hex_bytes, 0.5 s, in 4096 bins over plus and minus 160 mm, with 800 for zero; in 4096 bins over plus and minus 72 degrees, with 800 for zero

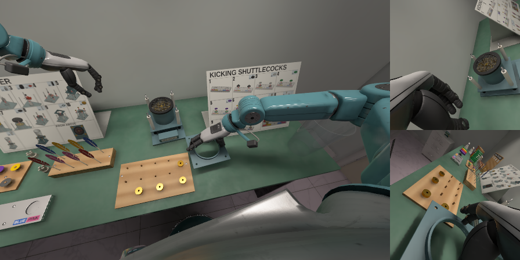R 55 462 259, -2 100 0, -100 -2 -2, 96, tips 3 -8 121, 24 129 112, 4 114 125. L -357 279 383, 0 100 0, -57 0 -82, 19, tips 15 -30 125, 21 -64 126, 4 -64 125. Base. Head -19 53. Camera 532, 0 80 60, 100 0 0

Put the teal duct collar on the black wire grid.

7EA8257D2800800800000800800800800800800800800800800800800800800800CBF800800800800800800800800800800800800800800
